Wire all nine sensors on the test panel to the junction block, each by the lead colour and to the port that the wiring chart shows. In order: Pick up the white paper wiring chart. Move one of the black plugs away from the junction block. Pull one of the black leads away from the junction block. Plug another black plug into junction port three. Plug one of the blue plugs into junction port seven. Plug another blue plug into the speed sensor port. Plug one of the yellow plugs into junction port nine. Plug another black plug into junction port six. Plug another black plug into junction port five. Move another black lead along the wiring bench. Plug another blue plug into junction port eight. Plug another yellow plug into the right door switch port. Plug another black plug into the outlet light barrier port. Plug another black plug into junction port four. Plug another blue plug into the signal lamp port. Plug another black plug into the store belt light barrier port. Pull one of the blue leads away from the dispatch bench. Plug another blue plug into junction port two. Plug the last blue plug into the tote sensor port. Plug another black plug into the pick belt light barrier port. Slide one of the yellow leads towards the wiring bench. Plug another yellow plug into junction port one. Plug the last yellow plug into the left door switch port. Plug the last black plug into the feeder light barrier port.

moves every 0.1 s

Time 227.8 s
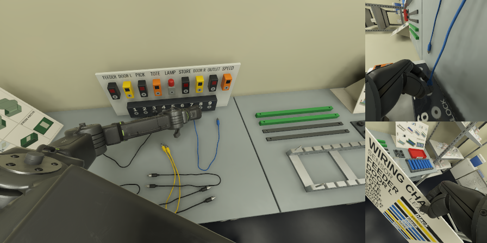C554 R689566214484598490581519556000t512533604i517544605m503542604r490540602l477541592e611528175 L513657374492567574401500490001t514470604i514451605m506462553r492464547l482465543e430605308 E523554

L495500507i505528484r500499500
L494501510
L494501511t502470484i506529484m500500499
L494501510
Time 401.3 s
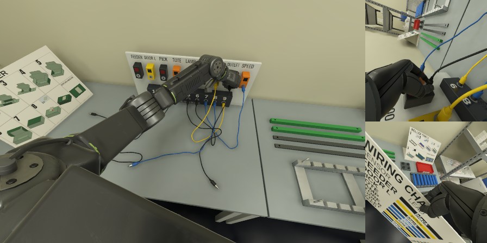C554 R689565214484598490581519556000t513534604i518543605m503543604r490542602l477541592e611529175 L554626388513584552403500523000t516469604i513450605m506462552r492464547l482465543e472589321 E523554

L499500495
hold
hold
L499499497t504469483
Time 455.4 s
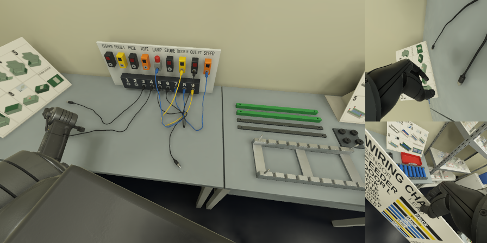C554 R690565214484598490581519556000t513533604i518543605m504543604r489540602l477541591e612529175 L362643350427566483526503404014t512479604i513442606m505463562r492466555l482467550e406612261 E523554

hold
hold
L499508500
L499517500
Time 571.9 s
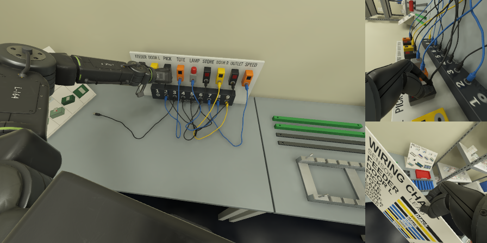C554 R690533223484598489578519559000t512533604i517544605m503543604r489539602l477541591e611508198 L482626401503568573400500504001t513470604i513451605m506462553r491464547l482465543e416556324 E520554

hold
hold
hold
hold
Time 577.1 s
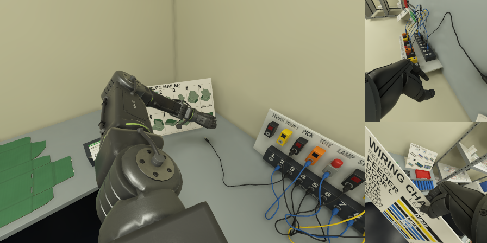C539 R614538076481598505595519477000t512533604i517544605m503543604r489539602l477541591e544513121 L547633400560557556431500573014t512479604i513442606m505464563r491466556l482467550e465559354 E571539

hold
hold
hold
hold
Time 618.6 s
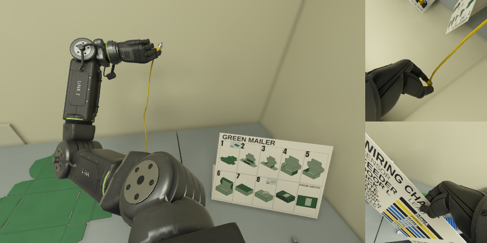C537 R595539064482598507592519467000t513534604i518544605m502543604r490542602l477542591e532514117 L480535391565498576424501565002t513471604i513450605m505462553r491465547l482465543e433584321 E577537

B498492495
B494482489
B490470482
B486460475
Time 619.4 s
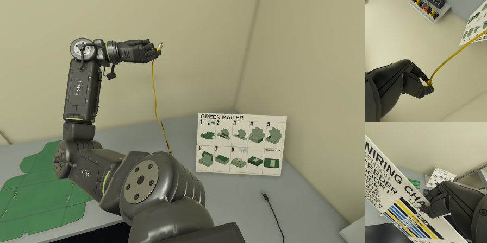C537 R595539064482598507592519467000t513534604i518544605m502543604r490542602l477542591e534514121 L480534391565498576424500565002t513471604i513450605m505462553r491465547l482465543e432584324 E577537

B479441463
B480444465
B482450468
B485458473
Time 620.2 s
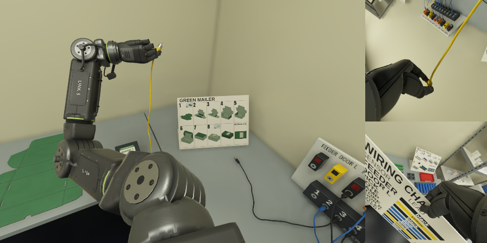C537 R595539065482598508592519467000t513534604i518544605m503543604r490542602l477542591e532514119 L480534392565498576424500565002t513471604i513450605m505462553r491465547l482465543e434584323 E577537

hold
Rm500493496r501497499
hold
hold
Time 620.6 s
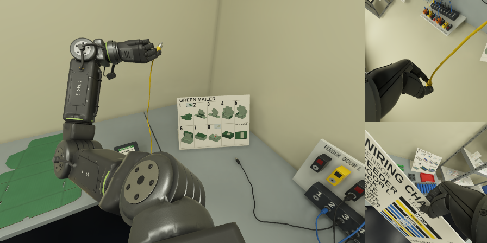C537 R596538064482598507592519467000t513534604i517544605m504543604r490542602l477542591e532514116 L480535391565498576424501565002t513471604i513450605m505462553r492464547l482465543e433584320 E577537

hold
hold
hold
hold
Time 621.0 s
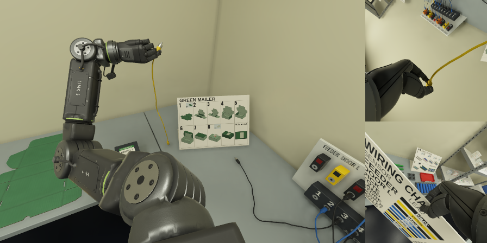C537 R595539064482598507592519467000t513534604i517544605m504543604r490542602l477542591e532514117 L480535391565498576424501565002t512471604i513450605m505462553r492464547l482465543e433584321 E577537

hold
hold
hold
E499500
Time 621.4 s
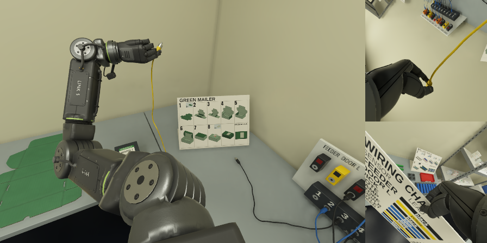C537 R595539064482598507592519467000t513534604i517544605m504543604r490542602l477542591e532514117 L480535391565498576424501565002t512471604i513450605m505462553r492464547l482465543e433584321 E577537

E486504
E459511
E425521
E396530
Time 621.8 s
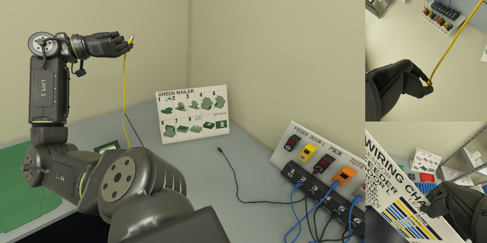C540 R625538085481598504597519485000t513534604i517544605m504543604r490542602l477542591e553513125 L450534385550498587413501550002t512471604i513450605m505462553r492464547l482465543e417582307 E567540

E382534
E387533
E410526
E444516
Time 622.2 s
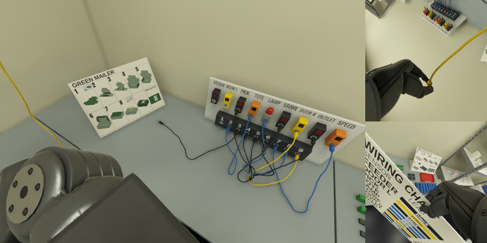C548 R675535156481598495594519528000t513534604i517544605m504543604r490542602l477542591e593510160 L387531349507498600400501507002t512471604i513450605m505462553r492464547l482465543e391580265 E541548

hold
hold
hold
hold
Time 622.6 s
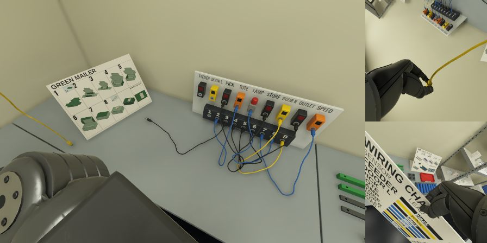C549 R679535167482598494592519534000t513534604i517544605m504543604r490542602l477542591e597510166 L380531342501498600400501501002t512471604i513450605m505462553r492464547l482465543e390579258 E537549

hold
hold
hold
hold
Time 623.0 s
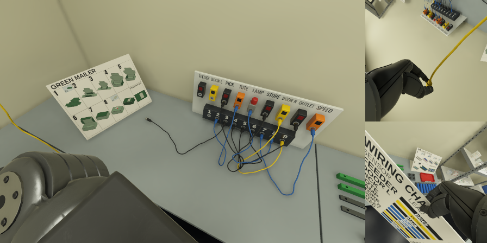C549 R679535167482598494592519534000t513534604i517544605m504543604r490542602l477542591e597510166 L380531342501498600400501501002t512471604i513450605m505462553r492464547l482465543e390579258 E537549

L509499508500501500500
L519498516
L531496526500502500500
Rt502530482 L538495531500503500500
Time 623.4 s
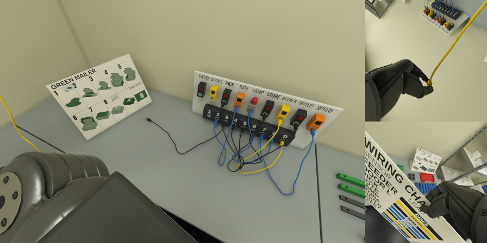C549 R679535167482598494592519534000t513534604i517544605m504543604r490542602l477542591e597510166 L386530346502498600400500502002t512471604i513450605m505462553r492464547l482465543e389580260 E537549

L543495534500504500500e499502526
L544494535500504500500e500504531
L544495535500504500500e503507538
L544497536500504500500e503504536
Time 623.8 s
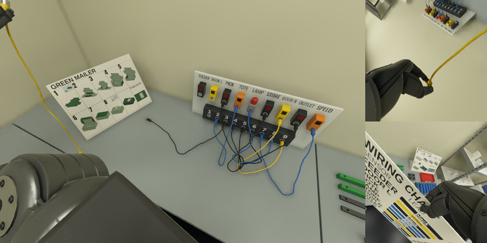C549 R679535167482598494592519534000t512534604i517544605m504543604r490542602l477542591e597510166 L403528359507498600400500507002t512471604i513450605m505462553r492464547l482465543e389580269 E537549

L544498536500504500500e505505538
L543500536500505500500e504500534
L543501535500505500500e503496530
L543505534500505500500
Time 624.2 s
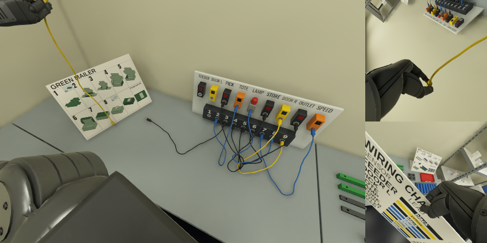C549 R679535167482598494592519534000t512534604i517544605m504543604r490542602l477542591e597510166 L416527370512498599401500512002t512471604i513450605m505462553r492464547l482465543e391581281 E537549

L544510531499505500500
L546516526498504500500
L549524517496504499500
L551533508495503499500
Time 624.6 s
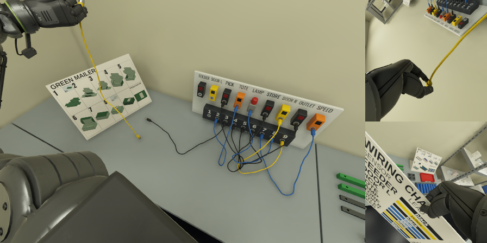C549 R679534167482598494592519534000t512534604i517544605m504543604r490542602l477542591e597510166 L435533379517501599401501517002t512471604i513450605m505462553r492464547l482465543e391578287 E537549

L550541498493502498500e501507492
L548546492492501498500e502511489
L545548488492501498500e502512488
L543551487492501499500e505516491
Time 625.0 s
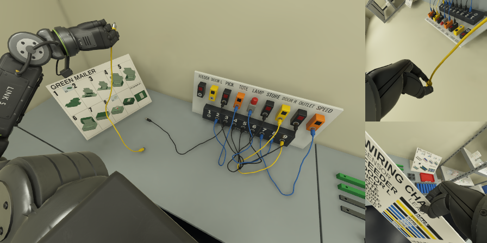C549 R679535167482598494592519534000t512534604i517544605m504543604r490542602l477542591e597510166 L450547378518508598402504517002t512471604i513450605m505462553r492464547l482465543e392581284 E537549

L543555487492503501500e504514492
L543558488492504502500
L541561489492506503500
L539564489493507503500
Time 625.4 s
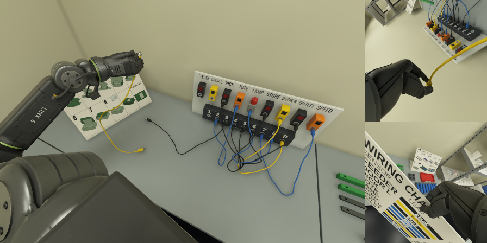C549 R679535167482598494592519534000t512534604i517544605m504543604r490542602l477542591e597510166 L465566374521517596402504520002t512471604i513450605m505462553r492464547l482465543e393585282 E537549

L538565489493508503500
L538565490493508504500e501498510
L538565491493508505500e502496517
L538566492492508505500e504496524
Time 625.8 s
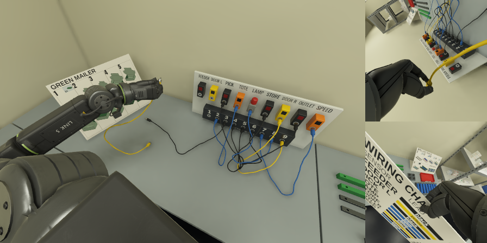C549 R679535167482598494592519534000t512534604i517544605m504543604r490542602l477542591e597510166 L480591370529526592405501530002t512471604i513450605m505462553r492464547l482465543e393585284 E537549

L539565494491507505500e510502530
L540565497490507505500t502486495i502511496
L542563500489506505500
L542562504488506506500
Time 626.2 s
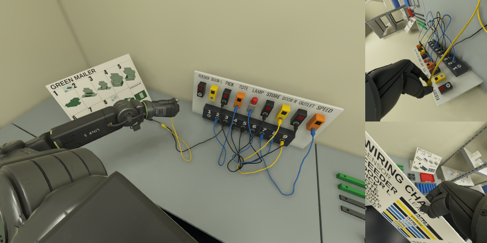C549 R679535167482598494592519534000t512534604i517544605m504543604r490542602l477542591e597510166 L493610369534535587407500536002t513471604i513449605m505462553r492464547l482465543e398588295 E537549

L544561507486505506500
L544560510485505507500
L545559512484504507500
L546558514484504507500
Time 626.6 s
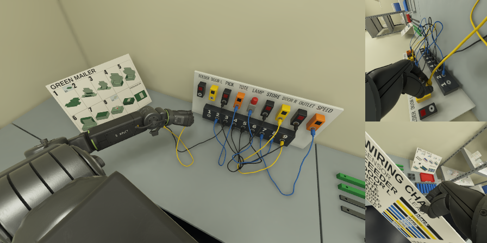C549 R679535167482598494592519534000t512534604i517544605m504543604r490542602l477542591e596510166 L510634372534553577409499541002t513470604i513449605m505462553r492464547l482465543e412599305 E537549

L545554517484503506500
L543549520486503506500
L537538523489503504500
L529528526493502503500
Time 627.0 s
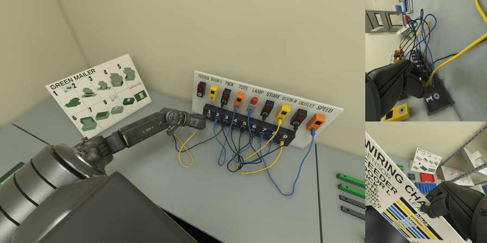C549 R679535167482598494592519534000t512534604i517544605m504543604r490542602l477542591e596510165 L523649377533565568410500544002t513470604i513449605m505462553r492464547l482465543e432608313 E537549

L521517528
L515511526
L508505518
L503502509
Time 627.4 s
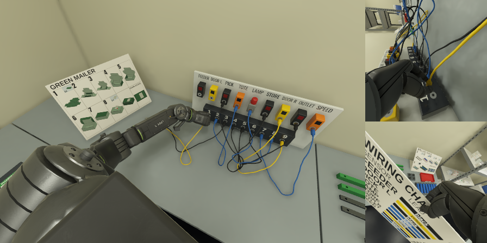C549 R679535166482598494592519534000t512534604i517544605m504543604r490542602l477542591e596510165 L530654386533568566411500545002t513470604i513449605m505462553r492464547l482465543e445609317 E537549

hold
hold
hold
hold
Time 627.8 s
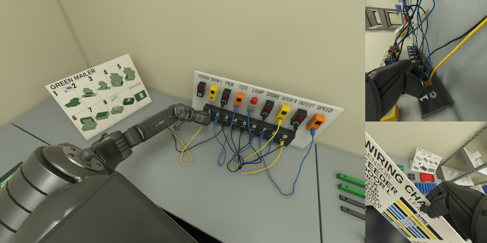C549 R679535166482598494592519534000t512534604i517544605m504543604r490542602l477542591e596510165 L530654387533568566411500545002t513470604i513449605m505462553r492464547l482465543e446609318 E537549

L499500500
hold
L499501501500499500500
L500504503500498500500
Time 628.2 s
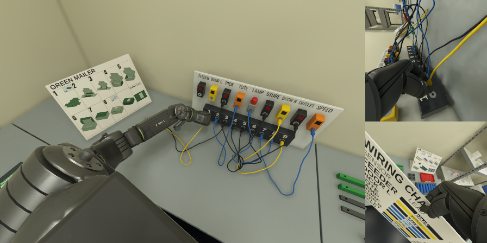C549 R679535166482598494592519534000t512534604i517544605m504543604r490542602l477542591e596510165 L530654387532568566410500544002t513470604i513449605m505462553r492464547l482465543e446609317 E537549

L501508505500497500500
L502510506500496500500
L502509506
L502507506500497500500
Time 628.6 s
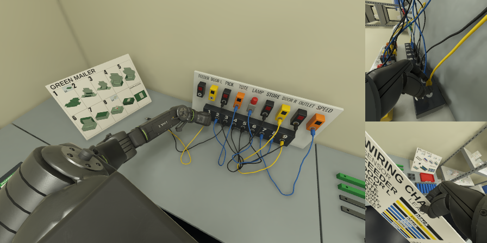C549 R679535166482598494592519534000t512534604i517544605m504543604r490542602l477542591e596510165 L531658389530568567409500541002t513470604i513449605m505462553r492464547l482465543e449610317 E537549

L501504506
L501501506
L501500505
L501499505
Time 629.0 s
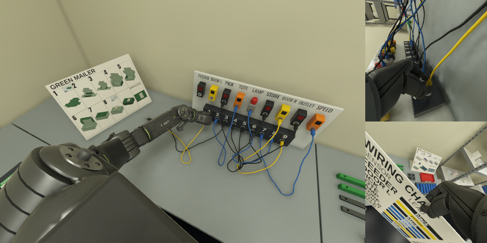C549 R679535166482598494592519534000t512534604i517544605m504543604r490542602l477542591e596510165 L532658391529568567408500540002t513470604i513449605m505462553r492464547l482465543e452609318 E537549

L501499505
L501499506
L500500505
Rt503530483i498478487m500494497r500496498
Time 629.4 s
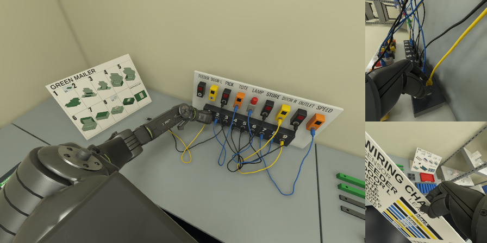C549 R679535166482598494592519534000t512534604i517544605m504543604r490542602l477542591e596510166 L533658393529568567408500540002t514470604i513449605m505462553r492464547l482465543e454609319 E537549

L499500503
hold
hold
Ri497479488m501495497
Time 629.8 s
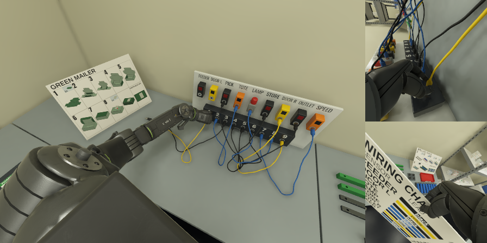C549 R679535167482598494592519534000t513534604i518543605m503543604r489542602l477542591e596510166 L533659393529568567408500540002t514470604i513449605m505462553r492464547l482465543e454609319 E537549

Lt500485494i502515494
Lt501476489i504524489m500500501r500500501
Lt502470484i506530484
Rm500493497 L500499504m500499500
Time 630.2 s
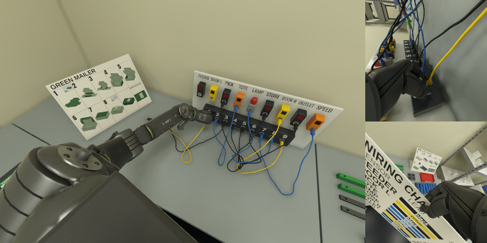C549 R679535167482598494592519534000t513534604i518543605m504543604r489542602l477542591e596510166 L533659393529568567408499540001t514469604i514450605m506462554r492464548l482465543e454609319 E537549

L500499507i506530483m500500499r500500499
L500499510
L500499511
L501499510
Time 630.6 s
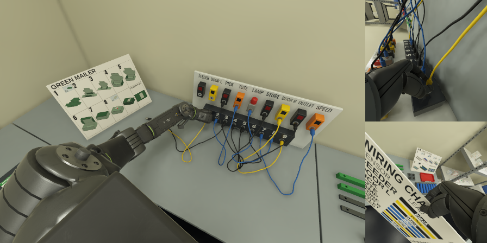C549 R679535167482598494592519534000t513534604i518543605m504543604r489542602l477542591e596510166 L534658395529568567408500540000t514469603i514450605m506462553r492464547l482465543e456608321 E537549

L500500509
hold
hold
hold
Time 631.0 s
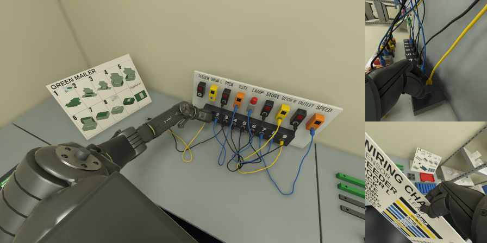C549 R679535167482598494592519534000t513534604i518543605m504543604r489542602l477542591e596510166 L534658396529568567408500540000t514469603i514450605m506462553r492464547l482465543e457608321 E537549

L499500503
L498500500
L498500497
L498500495
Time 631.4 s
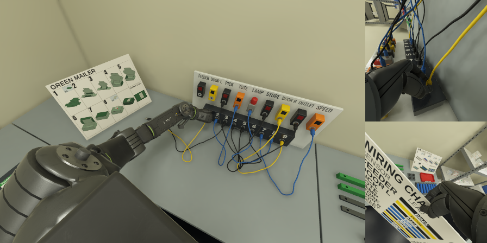C549 R679535167482598494592519534000t513534604i518543605m504543604r489542602l477542591e596510166 L533658394529568567408500540000t513469604i513450605m506462553r492464547l482465543e456608320 E537549

L498500495
hold
L498499496
hold
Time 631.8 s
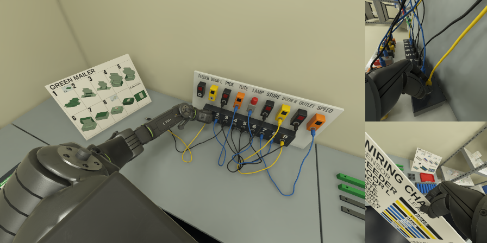C549 R679535166482598494592519534000t513534604i518543605m504543604r489542602l477542591e596510165 L533658393529568568408500540000t512469604i513450605m506462552r492464547l482465543e454609319 E537549

hold
hold
L499499500t502484494i503517494
L500499502t501500500i500501500
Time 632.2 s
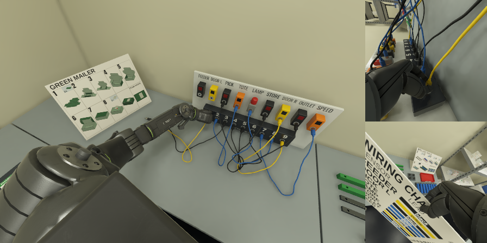C549 R679535166482598494592519534000t513534604i518543605m504543604r489542602l477542591e596510165 L533658393529568568408500540001t512469604i513449605m506462552r492464547l482465543e454609319 E537549

L501499503t500501500i500499500
Lt500501500i500499500
Lt499501499i500498499
L499500501t499502499i500498499
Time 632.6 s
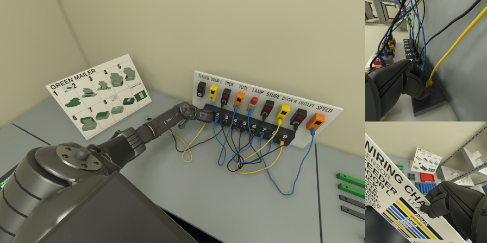C549 R679535166482598494592519534000t513534604i518543605m504543604r489542602l477542591e596510165 L534658395529568567408500540005t512473604i513447605m506462552r492464547l482465543e456608320 E537549

Lt500507500i500494500m500501504r500500502l500500501
L498498499t500508501i500496501r500501503l500502505
L496491496t500505501m500500505r500502506l500501503
L493483492m500500505
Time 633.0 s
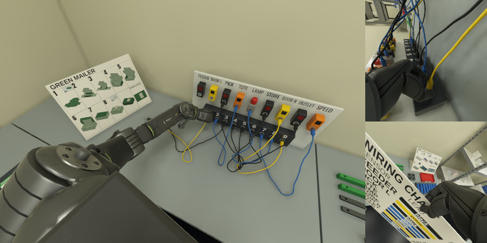C549 R679535166482598494592519534000t513534604i518543605m504543604r489542602l477542591e596510165 L534657394529568567408500540014t512480604i513443606m506463557r492466551l482466546e455608320 E537549

L486478490500498500500m500500505r500500503l501501502
L477476491501496500500m500500504r500500502l501501503
L462479496501493499500r500500502
L448481501502490499500
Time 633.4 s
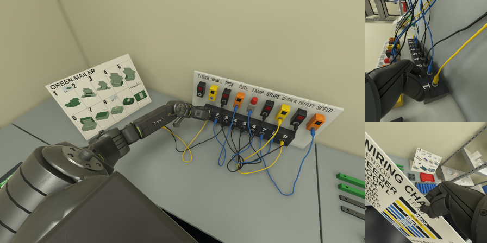C549 R679535166482598494592519534000t513534604i518543605m504543604r489542602l477542591e596510165 L527650391526568569407499536014t512480604i513443606m506463562r492466554l482467549e444607319 E537549

L438483505502488499500r500500501l500500501
L434483507503487499500
L433484507503487499500
L434484507503487499500
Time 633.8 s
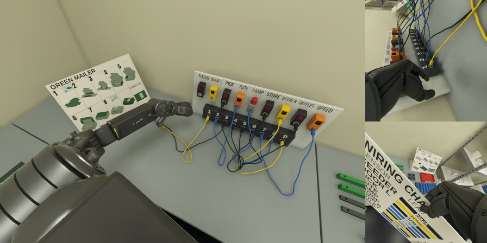C549 R679535166482598494592519534000t513534604i518543605m504543604r489542602l477542591e596510165 L503644394515565575402499520014t512480604i513443606m506463562r492466555l482467550e427603315 E537549

L434484507503487499500
L433484508503486499500
Rm500493496r501495498 L433484508503486500500
L432484508503486500500
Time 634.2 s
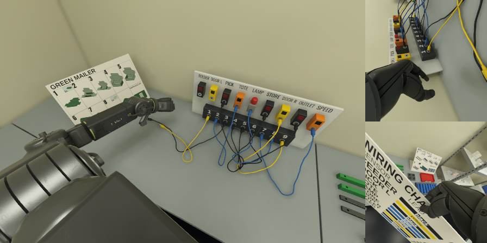C549 R679535167482598494592519534000t513534604i518543605m503543604r489541602l477542591e596510166 L481638397503562578400500504014t512480604i513443606m506463562r492466555l482467550e413596309 E537549

L433484508504486500500e470480481
L432485508504486500500
Rt502530483m501495496r502495498 L433485508503486501500
L434485508503486501500
